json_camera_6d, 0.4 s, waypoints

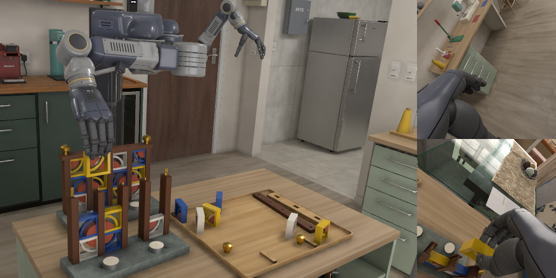R -247 23 934, -9 95 31, 60 30 -74, 15, tips 14 33 125, 22 64 124, 4 64 122, -13 78 121, -26 87 108. L 187 -383 1903, -8 96 28, -99 -10 6, 96, tips 15 12 123, 21 -106 124, 4 -106 125, -13 -107 122, -28 -104 102. Base. Camera 604, 7 -96 -28
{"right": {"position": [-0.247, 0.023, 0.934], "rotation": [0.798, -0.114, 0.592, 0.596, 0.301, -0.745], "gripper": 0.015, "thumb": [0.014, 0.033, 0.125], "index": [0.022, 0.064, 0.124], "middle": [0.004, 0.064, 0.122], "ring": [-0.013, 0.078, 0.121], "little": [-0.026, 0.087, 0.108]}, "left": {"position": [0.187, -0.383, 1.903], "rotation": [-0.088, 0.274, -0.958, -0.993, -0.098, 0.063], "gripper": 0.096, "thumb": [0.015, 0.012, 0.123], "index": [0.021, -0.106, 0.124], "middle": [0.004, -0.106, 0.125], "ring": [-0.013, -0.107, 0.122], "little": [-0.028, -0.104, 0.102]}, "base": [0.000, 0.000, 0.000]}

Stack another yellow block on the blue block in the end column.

{"right": {"position": [-0.274, 0.041, 0.934], "rotation": [0.754, -0.132, 0.643, 0.650, 0.293, -0.701], "gripper": 0.000, "thumb": [0.014, 0.048, 0.121], "index": [0.022, 0.058, 0.122], "middle": [0.004, 0.058, 0.120], "ring": [-0.013, 0.078, 0.121], "little": [-0.026, 0.088, 0.108]}, "left": {"position": [0.188, -0.383, 1.903], "rotation": [-0.087, 0.274, -0.958, -0.993, -0.098, 0.062], "gripper": 0.096, "thumb": [0.015, 0.012, 0.123], "index": [0.021, -0.106, 0.124], "middle": [0.004, -0.106, 0.125], "ring": [-0.013, -0.107, 0.122], "little": [-0.028, -0.104, 0.102]}, "base": [0.000, 0.000, 0.000]}
